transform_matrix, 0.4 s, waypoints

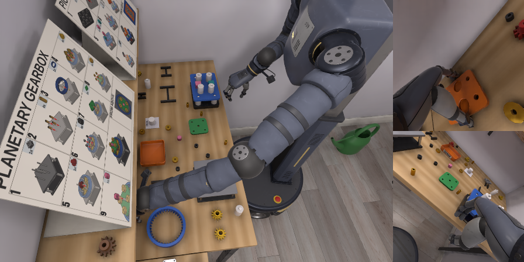R 271 -40 872, 0 0 -100, 94 35 0, 40, tips 15 19 124, 24 74 125, 6 74 125, -10 40 66, -22 40 59. L 654 533 813, 1 14 -99, -100 -5 -2, 96, tips 15 11 123, 24 -105 125, 6 -105 125, -10 -40 66, -21 -39 59. Base. Camera 399 740 1710, 3 -56 -83, -99 -10 3
right matrix: -0.345 0.939 -0.001 0.271 0.939 0.345 0.002 -0.040 0.002 0.000 -1.000 0.872; gripper: 0.040; thumb: 0.015 0.019 0.124; index: 0.024 0.074 0.125; middle: 0.006 0.074 0.125; ring: -0.010 0.040 0.066; little: -0.022 0.040 0.059
left matrix: 0.055 -0.998 0.009 0.654 -0.989 -0.053 0.140 0.533 -0.139 -0.017 -0.990 0.813; gripper: 0.096; thumb: 0.015 0.011 0.123; index: 0.024 -0.105 0.125; middle: 0.006 -0.105 0.125; ring: -0.010 -0.040 0.066; little: -0.021 -0.039 0.059
base: 0.000 0.000 0.000

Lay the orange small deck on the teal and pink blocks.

right matrix: -0.347 0.938 -0.001 0.271 0.938 0.347 0.003 -0.040 0.004 0.000 -1.000 0.872
left matrix: 0.055 -0.998 0.009 0.654 -0.989 -0.053 0.138 0.533 -0.138 -0.016 -0.990 0.813; gripper: 0.075; thumb: 0.015 0.005 0.124; index: 0.023 -0.101 0.125; middle: 0.006 -0.096 0.125; little: -0.021 -0.039 0.060
